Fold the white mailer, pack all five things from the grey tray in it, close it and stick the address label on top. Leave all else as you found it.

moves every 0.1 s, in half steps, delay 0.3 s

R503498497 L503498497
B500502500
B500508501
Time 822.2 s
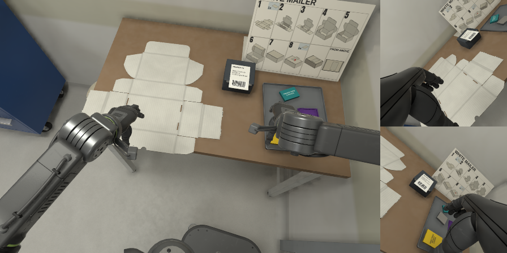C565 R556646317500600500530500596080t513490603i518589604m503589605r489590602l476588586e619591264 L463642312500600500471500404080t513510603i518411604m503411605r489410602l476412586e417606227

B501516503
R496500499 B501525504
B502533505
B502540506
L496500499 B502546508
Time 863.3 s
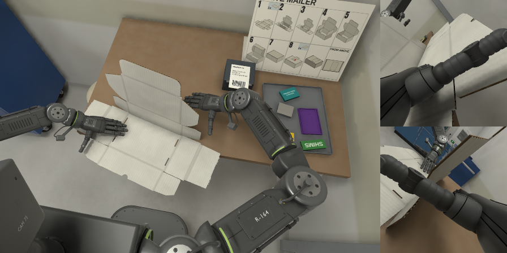C565 R516693350486599506409485538080t603501526i523620581m504629585r485622582l466604571e562639272 L417720341519598500402518509080t603499527i520377578m501367580r482376579l468396571e336653302

R606504422501532498500 Li504507509m504507509r508513513l500501501
R578512406498534499500 Li498511512m496510513r503512513
R539522394495534496500 L495518490500504513500i491511513m489512515r497513514
R508534383494528495500 Li487511513m487513515r493513514
R485544382492522493500 Li487512512m487513514r492514513
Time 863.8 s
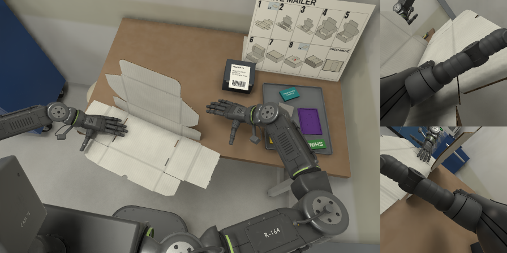C565 R538694338488599509418485556080t603501526i523620581m504629585r485622582l466604571e570635253 L417720342518598499402518506080t603499527i528376577m510366578r490375577l468396571e335653302

R472552386492518493500 Li489512511m487514514r494514513
R471544414494514495500 Li493508508m491514514r499513513
R479528451 Li499508509m495514514r505513512
R489512482 Li504509509m501513514r511512512
Li509507508m505513514r514512512
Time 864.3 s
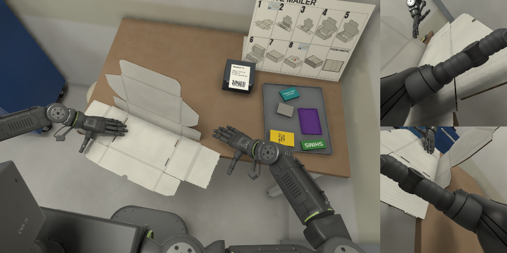C565 R537702314494600507429491569080t603501526i523620581m504629585r485622582l466604571e572631232 L418719340519598500402518509080t603499527i517378580m498368582r479378581l468396571e335653302

Li511506506m507513514r513513512
Li510507506m506513514r513513511
Li506505504m502513514r510513511
R498498499 Li501505505m497512513r505513512
R497498500 Li495507508m491510512r500513512
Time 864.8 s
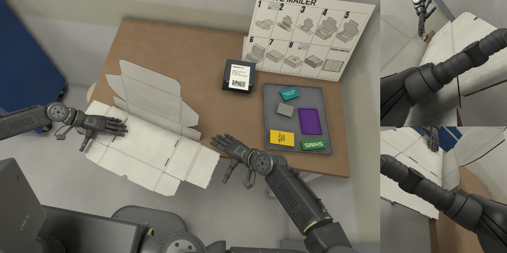C565 R536704312494600506430492570080t603501526i523620581m504629585r485622582l466604571e571631230 L418719342519598500402519507080t603499527i527378579m508368582r489377580l468396571e336653302

Li490509510m487510511r496513513
R496500502 Li487510510m487510511r494513513
Li488510510m487507508r495513512
Lm489504504r498513512
Li497510510m494502502r503513512
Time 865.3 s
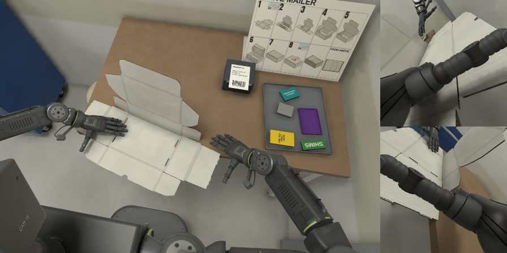C565 R536704312494600506429492570080t603501526i523620581m504629585r485622582l466604571e571631230 L418719341519598500402519508080t603499527i521378579m502368582r483377581l468396571e335653302

Li502511512m501502502r508513512
R490502499500502500500 Li506513513m508501502r511513512
R456508486502510501500 Li508513513m514501501r513512512
R422514475505518504500 Li508512511m514500498r512511510
R398514468508524507500 Li505511511m513499497r509510510
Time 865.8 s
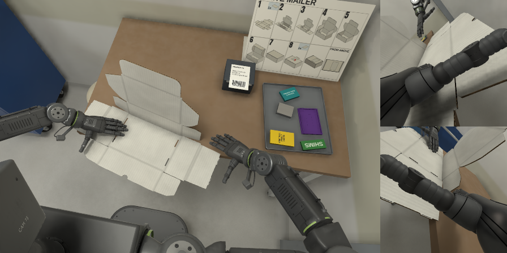C565 R535704312494600506430492571080t603501526i523620581m504629585r485622582l466604571e571631230 L418719341518598500402518509080t603499527i522377579m500367580r484377580l468396571e336653302

R391512470509524508500 Li500511511m508498495r503511511
R391512480508524509500 Li495512513m498498497r498511512
R393518495506524508500 Li491512513m487499500r494513513
R397522512508524507500 Li490512512m486500500r492514513
R404524529509522505500e492560580 Li490512512m486502502r492514513
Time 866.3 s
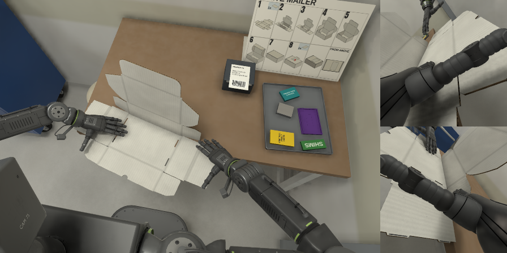C565 R517707307493599510441487580080t603501526i523620581m504629585r485622582l466604571e571632230 L417720342518598499402518506080t603499527i526377578m513366578r488375578l468396571e336653302

R411526539509520505500 Li493512512m487504503r495514513
R418530543507518504500 Li497512513m492503503r499512512
R433536538506514502500 L493520502i502512513m500501502r504511512
R452534528 L493518502i506513513m510500501r508509511
R472530518 L494512500i509512512m514501501r510509510
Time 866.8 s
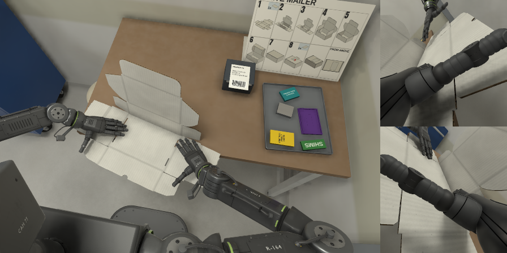C565 R498713311491598516454481587080t603501526i523620581m504629585r485622582l466604571e569644245 L417719341518598500402518509080t603499527i518377578m495367579r480377579l468396571e336653302

R484524513 L494508498i508512512m514502502r510512512
R491520513500498500500 L492506493497498513500i505513513m514501501r508513512
R499512520500494500500 L492506491498496511500i501513512m509500498r504513512
R503508527500490500500m499499502 L492510491499492510500i497511511m500499498r499513512
R510504532500486500500i499499502m499497505r500501498 L492512491499490510500i492509510m491503505r495513512
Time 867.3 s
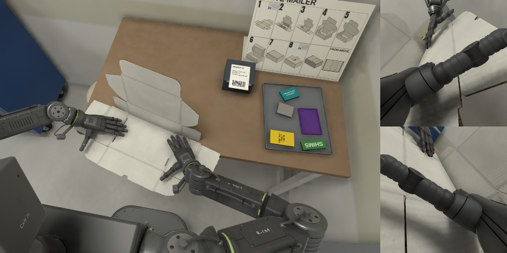C565 R491719316491598518458480588080t603501526i523620581m504630584r485622582l466604571e566653253 L417719342517599499402517507080t603499527i527379580m511367581r489377581l468396571e335652302

R511502533498484499500i499497505m499494507r499502496 L494514492501488508500i489509509m490504506r492512511
R511502533497484500500i499495506m499492509 L494516495501486508500i488506506r490511510
R511502533497486500500i499496505m499497504r499499500 L495516496498484509500i489501500m493504506r491510509
R511504536496486499500i499498502m499503495r499497504 L496516499498484509500i493498496m493506507r495509508
R511506539496488499500i499500500m499505493r499496507l500499500 L498514499496484507500i500496494m495509510r500509509
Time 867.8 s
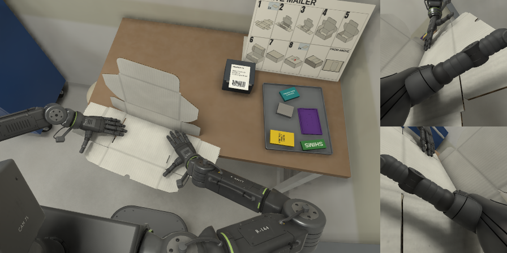C565 R492719322489598519449478583080t603501526i522619583m504629586r485624579l466604571e566651256 L417718340516599501401516500080t603499527i520380582m505369583r483379583l468396571e334651301

R510504540497486497500i500505494m499505493r500495506 L498512499496484507500i509497495m498511512r506508509
R509504539497488497500m500505493r499495506 L498512496495484509500i510501501m500512513r511507508
R508504536497486497500i500505494m501501498l500501500 L498512496495484509500i505503504m502512512r513506506
R508502531m501498503r498497504 L497514495495486509500i501503505m502511511r513503503
R506502518498494499500i500499501m501495506r497497503 L497514495i499502503m500510511r512502501
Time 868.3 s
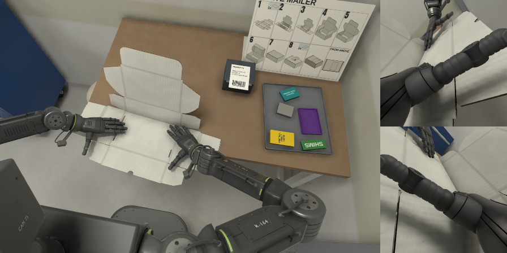C565 R494719329487598517441478578080t603501526i522622580m503633580r486621583l466602572e565647262 L417718340516599502402516490080t603499527i522376576m503369583r483378582l468396571e332650300

R502502510i500496504r496498501 L497512495498496509500m498513513r506502501
Rr494504494l500500499 Li498503504m496514514r497501501
R502504501i500498502m500498502r493504494 L497512497i497505506m494514514r488503503
R502504501496500499500m500497504r493504494l500501498 Li498506507m494514514r488504504
Rm500496506r494504494 Li499507507m494514514r488506505
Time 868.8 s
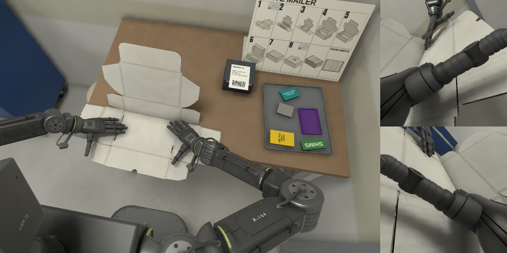C565 R495719333486598517437478575080t603501526i522621580m504630584r486621583l466603572e564645266 L418718339516599503403516483080t603499527i523378580m505369582r493377580l468396571e332650299

Ri500499502m500494507r495504493 Li500506506r489506506
Rm500492509r497504493 Li502505505m497514514r493506506
R500502500i500500501m501492508r500504493 L494514500i504505505m499513513r501504506
R500494500m501493507r502504493e499488504 L494506500i505505505m500513513r510504505e506488511
R500482500i501500500m501495505r505504493e499474504 L494492500i506505505m501512512r513503504e506474511
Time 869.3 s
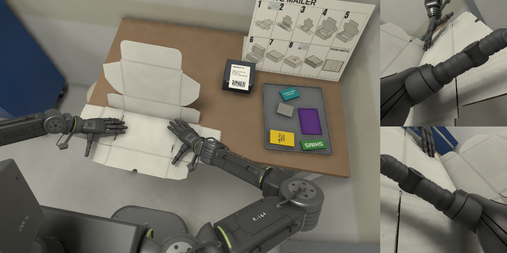C565 R495719333486598516437479574080t603501526i522621581m503630585r482625578l467602573e564644266 L418718339516599504403516484080t603499527i521380582m502370584r477379582l468396571e332650299

R501462498m501494505r503501498e499456504 L494472498i505504504m500511511r513501501e506458508
R500444497i500501498m500496503r501498503e500442503 L495452496i502502502m499509509r513500498e503446505
R498430496m499501498r499497504e502434501 L495436496i497498498m499506505r503498496e502440504
R498434496m499505496e502438501 L498436496i496496497m499497497r495498498e500442503
R500442497i500503496m499504497r499500500e500444503 L500442497i496497497m499493493r492499499e502446501
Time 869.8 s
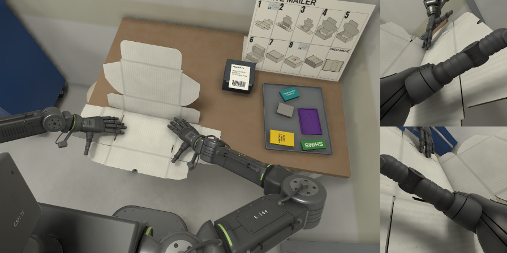C565 R495714333486598515437480575080t603501526i523620583m505623590r486626577l467603572e564638266 L417714339514599502402514483080t603499527i527384585m504378593r493381584l468396571e332644300

R501448498m500502498e499448502 L500448497m500493493e503448503
R500448500e497448503 L501448498r497500500e503448503
R498448499r500500499e499446502 L500448497e503448503
R498448499e497448503 L500450497e503448503
R500458497e497454503 L500458497e505452504
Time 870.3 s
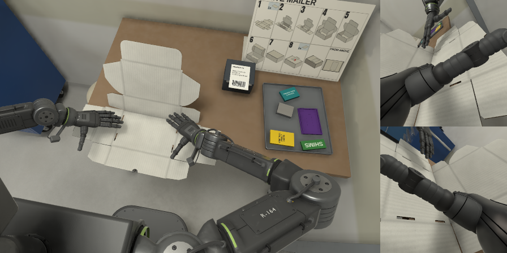C565 R495701333487598515437480575080t603501526i522621581m504628586r485623581l467603572e564626266 L417702339512599502402512483080t603499527i522380582m503372586r486379582l468396571e332632300

Rr500502497e497470503
hold
hold
hold
Ri500501498r499503496
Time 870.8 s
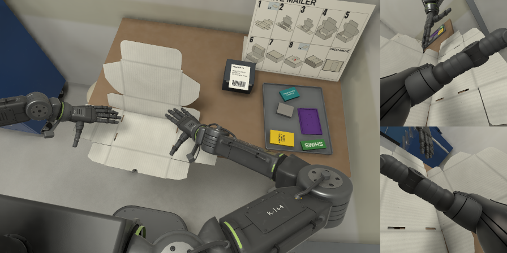C565 R495694333487598515437480575080t603501526i522621581m504628586r486621583l467603572e564618267 L417695339512599502402512483080t603499526i522380582m504371586r486379582l468396571e332624300

Rt498494510i499500500l500502498
Rt486482531i498498502m500496503r500502497
Rt468473545i497493506m500490505r502497502l502501499
Rt447471543i497492506m500486504r503494504l505500500
Rt431480529m500488502r504488506l506500500
Rt442491514i499497500m500494500r502493502l505501499
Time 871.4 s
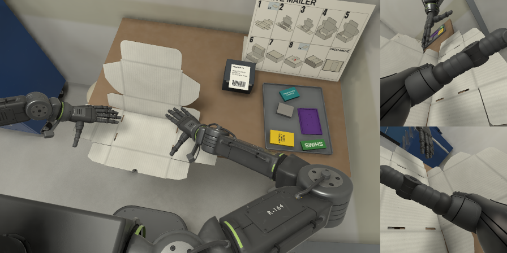C565 R495694333487598515437480575080t596493551i521618584m504625588r485621583l467605570e564618267 L417695339512599502402512483080t603499526i522380582m504371586r486379582l468396571e332624300

Rt468498503m500497500r501498499l503501499
Rt488500499r500501498
R498498499t495502501i500497502m500496502r500496503l501498502 L497498495
R490494502498496499500t497508506i500492507m500491507r500490508l502494507 L471506470501498496500
R482488506495490496500t498512509i500488509m500488509r500488509l502491510 L440514438502494489500
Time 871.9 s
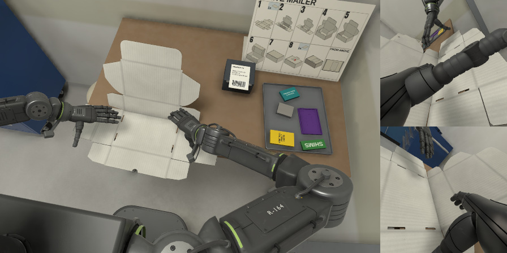C565 R495694333487598515437480575080t517468590i518610589m504611591r489611588l474606569e564618267 L417695339512599502402512483080t603499526i522380582m504371586r486379582l468396571e332624300

R472484508495482493500i500488508m500488508r500487508l502492508 L417526410503490484500
R467484511494480492500t500506504i500487508m499488507r500487507l501490508 L414532397504486483500
R464490511494480492500t500504502i500489506m499488505r500488505l500490508 L432534402503486484500
R465494513494484492500t500505503i500491505m500495503r500496502 L454532416503488487500
R467498511494486495500t500506503i500496502m500496501r500497501l500496503 L469530429503490490500
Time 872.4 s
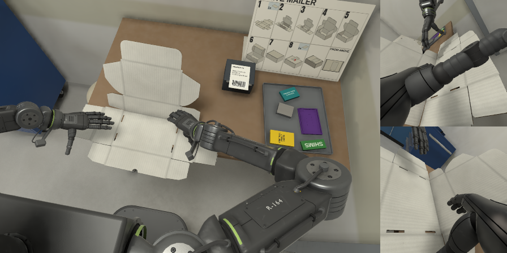C565 R492692334488599512432483571080t513480598i518597599m504597601r489596599l476596580e562613273 L408697329518598504404519480080t603499526i522380582m504371586r486379582l468396571e324620288

R467498511495486493500t500507504i500498501l500497502 L477528435503490490500
R463502513495486493500i500498500m500497500r500498500 L482532435503490490500
R454504513495484493500t500504502m500499500 L491536431503490490500
R450506515497484495500t500503501i500498500m500498500 L495538429503488490500
R443508517497482495500t499500500i500501500m500499500 L500542426503486490500
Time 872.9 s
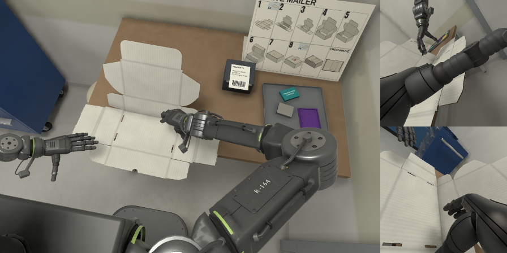C565 R485692337492599507423489563080t513488603i518587605m503587605r489587602l476586587e554606286 L400703313527596508408528472080t603499526i522380582m504371586r486379582l468396571e319620275

R426518521495480493500t500502500m500500501 L508552417505482488500
R422528523494478492500m500501500 L525566413506480487500e538592343
R435538521495482493500t500501500 L547582421508476488500e569612337
R459546514500488494500 L569592435506476490500e598620349
R483554504 L591592449505476491500
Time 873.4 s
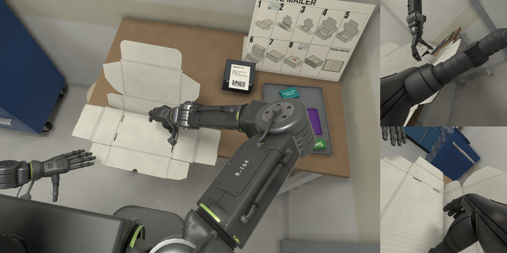C565 R473694340495600502415495553080t513492604i518587605m503586606r489587602l476585587e538601301 L401712299534593514414537465080t603499526i522380582m504371586r486379582l468396571e321633253

R498556499 L599578458502480494500
R504548498 L586548474501486496500
R503536500 L561520487500492500500
R500526500 L543504500500494500500
R500520497500500500500 L533500505
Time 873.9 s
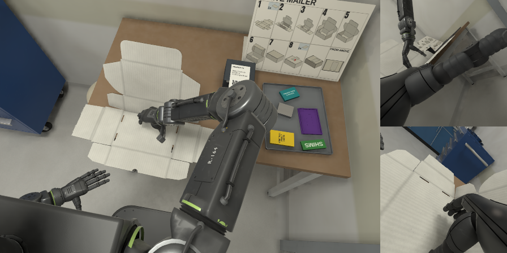C565 R466705342498600501412498547080t513492604i518587605m503587605r489587602l476585587e528607306 L416730287538590523424544453080t603499526i522380582m504371586r486379582l468396571e342655229

R501516496 L528500513500496500500
R502516494 L527498521499498502500
R503518497t500501501 L521498528
Rm501500501 L515496529
L507498519499500502500
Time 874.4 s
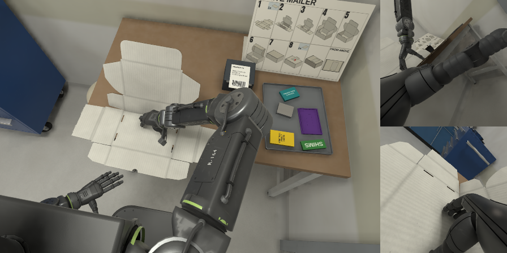C565 R466709343498600501412498547080t512492604i518587605m503586605r489587602l476585587e528610306 L425732288537590525425544450080t603499526i522380582m504371586r486379582l468396571e346658230

Rt501502501
Rt501503501m501501502
hold
Rt501503501m501501502
Rt501503501
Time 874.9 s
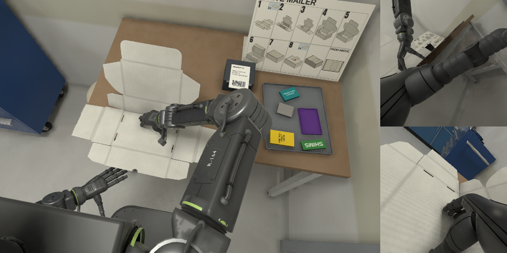C565 R466709343498600502412497547080t512491604i518587605m503586604r489587602l476585587e528610306 L427732292536590524425543450080t603499526i522380582m504371586r486379582l468396571e345660236

hold
Rt501504501 L502500501
L502500504
hold
Rm501501501
hold
Rt501505501
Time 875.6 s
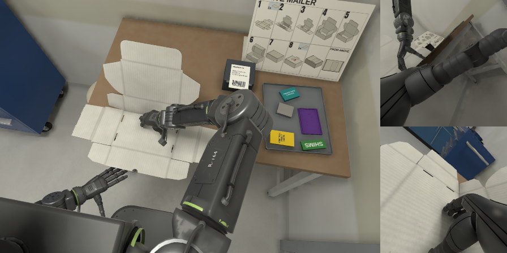C565 R466709343498600502412497547080t513491604i518587605m503586605r489587602l476585587e528610306 L427732292536590524425543450080t603499526i522380582m504371586r486379582l468396571e345660236

hold
L502498501
L511482502500498503500
Rt501506501 L521458503499494504500
L526438504496492507500e464484551
L520426507492490509500e458478564
Rt501507501 L512422510491490511500r499499499e460476571
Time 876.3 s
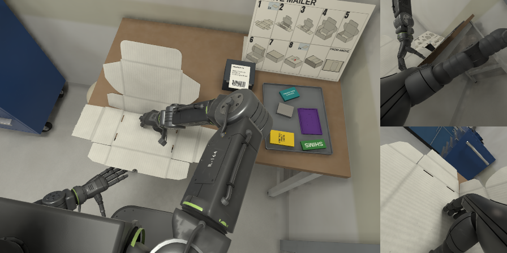C565 R466709343498600502412497547080t513491603i518587605m503586605r489587602l476585587e528610306 L429729293534591524425542449080t603499526i522380582m504371586r486379582l468396571e343659238

Rt501505501m501501502 L510422513490492512500r498498499e466478571
L511426520490492515500l499500499e476484580
L515432529490492515500r499496496l498499498e489492583
L516442540491492513500r500494492l497496495e502498581
Rm500500501 L519452545491492511500r501495493l497495494e509496600
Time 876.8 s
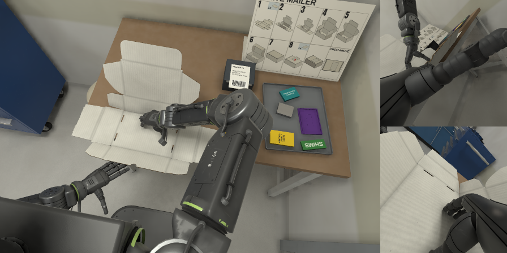C565 R466709343498600502412497547080t513492604i518587605m504587605r489587602l476585587e528610306 L431714295525595520426533441080t603499526i522380582m504371586r484381585l467399574e336655252

Rt500504501 L519462551492492509500e513480641
L521476555493492508500l499497496e520462670
L520490559495490506500l501498498e534442687
L519504561496490505500r497495494l503500501e553426690
L519516561496488505500r495495494l503502503e578410691
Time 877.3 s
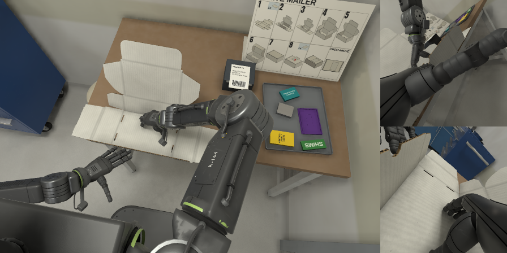C565 R466709343498600502412497547080t512492603i518587605m503587606r489587602l476585587e528610306 L435705302517597515428522434080t603499526i522380582m504371586r487381585l464395568e337653276

L516524558496490505500r494496494l502502503e595404674
L511528549498492506500r493496494l501502502e582428623
Rt500505501 L510528535499494504500r493496494e559462569
L513526519r495496493e542490534
L515522510m497500500r498496493e534502519
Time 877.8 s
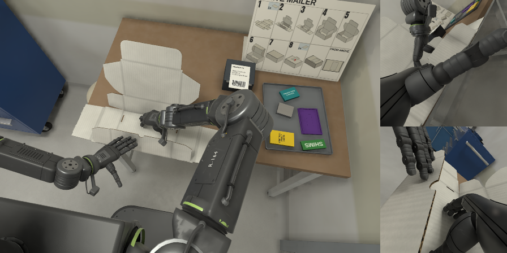C565 R466709343497600502412497547080t513491603i518587605m504586606r489587602l476585587e528610306 L439708313513598514432519429080t603499526i522380582m505371586r484377581l468396571e351638311

Rm501500500 Lm496502502r503496493
Rt501505501 Lm495504504r507495493
L509510511m495506507r510496493
Rm502500501 Lm496508509r503502503
Rt502505501 Lm497510510r498504507
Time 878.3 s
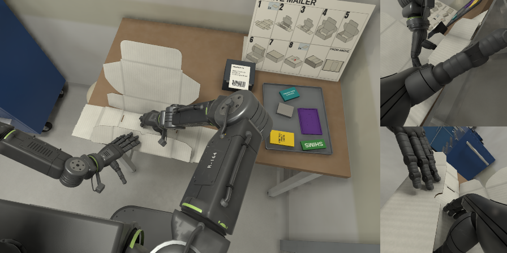C565 R466709343498600502412497547080t512492603i518587605m502587605r489587602l476585587e528610306 L440710314514598516434521428080t603499526i522380582m503369583r484372574l468397571e356637315

Lm498511511r496504506
L505514510m499511510r498502503
Rm503499502 L505518510m501511511r499503503
L505520510m502511511
Rt503504501 L506520508m502512511
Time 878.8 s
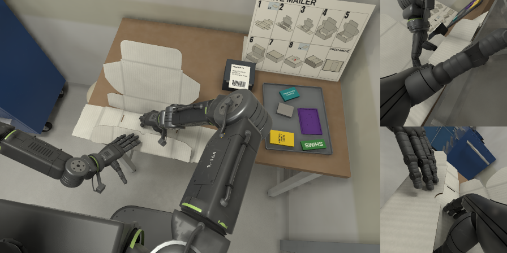C565 R466709343498600502412498548080t512492603i518587605m503587605r489587602l476585587e528610306 L440710314514597517434523429080t603499526i522380582m502371585r485376579l468397571e356637315

Rm503498501 Lm503512512r499503503
L506518508m504513512r499504504
L506520508m504514513r499505505
L506520508m504514513r499505506
L506522508m504514513r498505506
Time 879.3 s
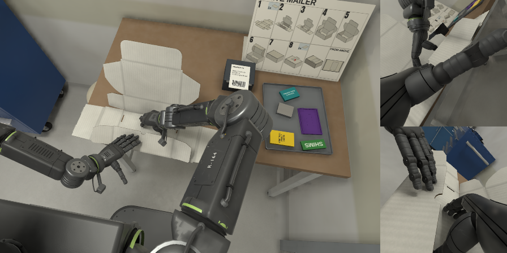C565 R466709343498600502412497548080t512492603i518587605m503587605r489587602l476585587e528610306 L440711315515597519434524429080t603499526i522380582m503370584r485378581l468397571e356638314

hold
L506522508m504514513r498505506
Lr497506507
Rt503505501 L506522508
Lr497504504
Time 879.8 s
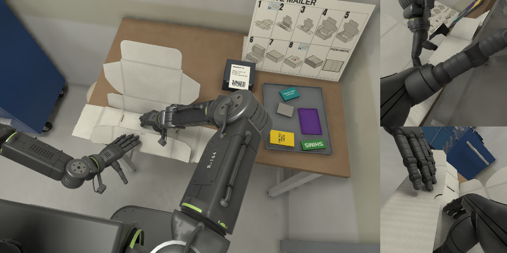C565 R466709343498600502412497548080t512492603i518587605m503587605r489587602l476585587e528610306 L441711315516597520435525429080t603499526i522380582m504370585r486378582l468397571e356639314

Rm503498502 Lr496500499
L506524508r495496494
Rt504504501 Lr495496494
Lm504514513r496496493
Rm504497501 Lm505514514r497496493
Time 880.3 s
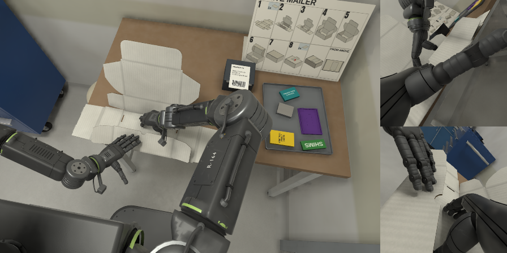C565 R466709343498600502412497548080t512492603i518587605m503587605r489587602l476585587e528610306 L441712315516597520435525429080t603499526i522380582m504370584r485377581l468397571e356639314

L506520511m505514514r498496493
L506522511r499496493
Lm503514514r500496494
Lm502513514r502498496
L509520508m500513514r503502503
L511520509m499513514r502507510
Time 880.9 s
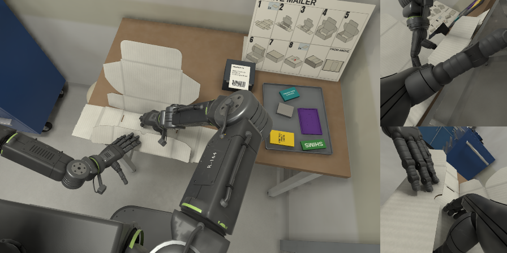C565 R466709343498600502412497548080t512492603i518587605m503586605r489587602l476585587e528610306 L440713315516597520435525428080t603499526i522380582m505368581r483372573l468397571e356639313

L509520511m497513514r500507510
L509522511m497513514r500509511
Lm497513514r499509511
Rm503497501
L505522510m498513514r500509511
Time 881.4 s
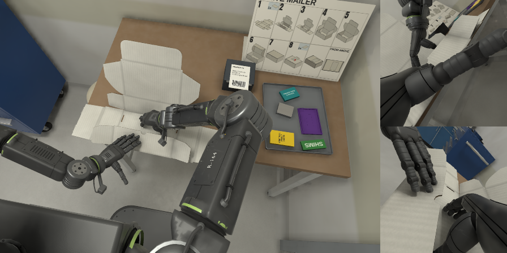C565 R466709343498600502412497548080t512492603i518587605m504587605r489587602l476585587e528610306 L441713315516597519435525429080t603499526i522380582m504367581r485374576l468397571e357640313

L505524510m500513514r501511512
Lr502513513
Lm501513514
Lm502513514r502513513
Rt505504501 Lm503514514
L506526508
Lr500513513
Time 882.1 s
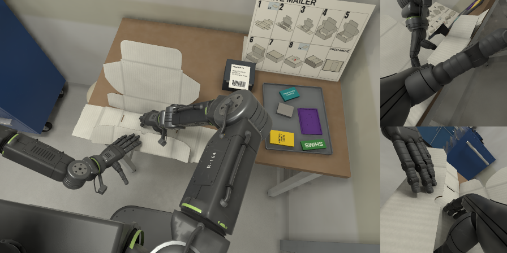C565 R466709343498600502412497547080t512492603i518587605m504587605r489587602l476585587e528610306 L441713315517596521435527429080t603499526i522380582m504368582r486376579l468397571e357640313

hold
Lr499513513
L505524507r498513513
Lm501514514r497513513
Rm502496501
L505526507r497513513
hold
Lm503514514
Rt506504501m502496502
Lm504514514
hold
Lm505514514r498513513
Lr499513513
hold
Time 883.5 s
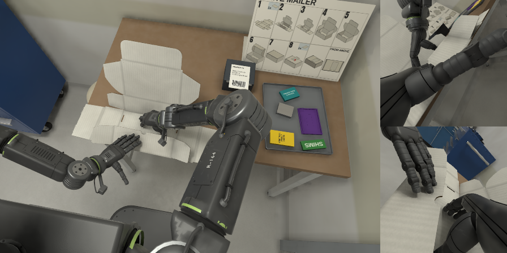C565 R466709343498600502412497547080t512492603i518587605m503587605r489587602l476585587e528610306 L441713315517596521435527429080t603499526i522380582m503369582r485376579l468397571e357640313

Lm505514514
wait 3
Rm502496501 Lr498513513
hold
Rt506504500 Lr497513513
Lm504514514
hold
Rt505504500 Lm503514514
Rt504504500
Rt503502501i500499500
Rt501511503i500491502m500494501
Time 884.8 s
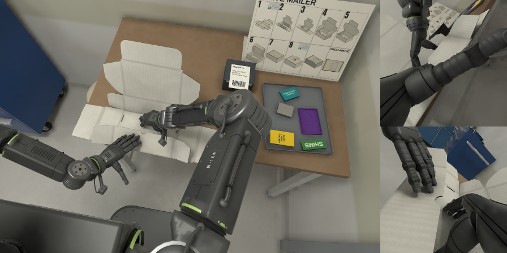C565 R466709343498600502412498547080t513492603i518587605m503587605r489587602l476585587e528610306 L441713315517596521435527429080t603499526i522380582m504368582r485376579l468397571e357640313

Rt501526503i499484503m500490501
Rt502535503i499484503
Rt502525504i500493502m501493501
Rt502514502i500499500m501498500
Rt502506501i500503499m500501500
Rt502502501i500505499m500502500
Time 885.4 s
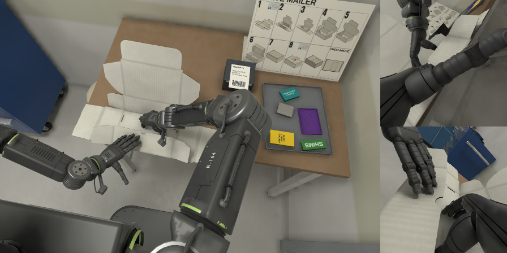C565 R466708342499600502412498547068t511498605i517577608m503582606r489587602l476585587e528609306 L441713315517596521435527429080t603499526i522380582m503368582r485376579l468397571e357640313

Rt502500500i501506499m500503500 Lm504514514r499513513
Rt502499500 Lm505514514
Rt502498500i500503499 Lr500513513
Rm500505500
Rt502498499i500502499
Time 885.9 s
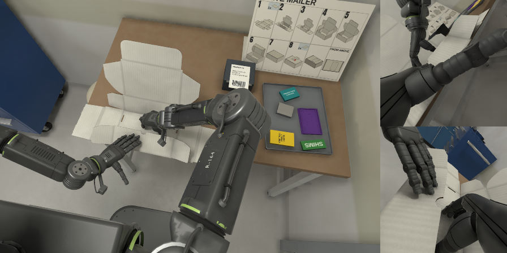C565 R466709342499600501412498547071t511497605i517582607m503581605r489587602l476585587e528610306 L441713315517596521435527429080t603499526i522380582m504368582r485376579l468397571e357640313

Ri500503499 Lm503514514
Rt502498500 Lr498513513
Ri500504499 Lm501514514r497513513
Rt502498500 Lr496513513
Lm500514514
